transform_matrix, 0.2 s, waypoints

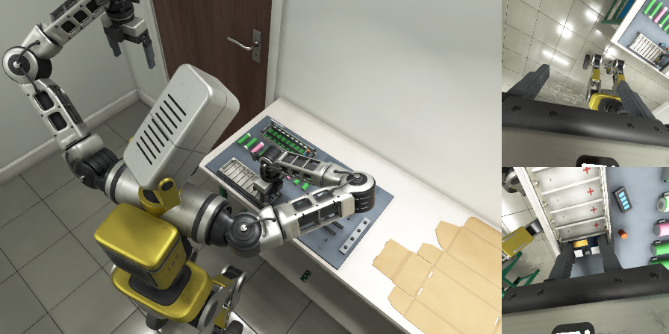R 342 -165 30, 0 0 -100, 96 -27 0, 40. L 343 283 448, 0 0 -100, 0 -100 0, 110. Base. Camera -281 -384 1076, 54 25 -80, 44 -90 2
right matrix: 0.273 0.962 0.003 0.342 0.962 -0.273 -0.003 -0.165 -0.002 0.004 -1.000 0.030; gripper: 0.040
left matrix: 1.000 0.001 0.001 0.343 0.001 -1.000 -0.001 0.283 0.001 0.001 -1.000 0.448; gripper: 0.110
base: 0.000 0.000 0.000

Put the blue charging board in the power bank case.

right matrix: 0.273 0.962 0.002 0.342 0.962 -0.273 -0.002 -0.165 -0.001 0.003 -1.000 0.027; gripper: 0.055
left matrix: 1.000 0.001 0.000 0.344 0.001 -1.000 -0.001 0.282 0.000 0.001 -1.000 0.448
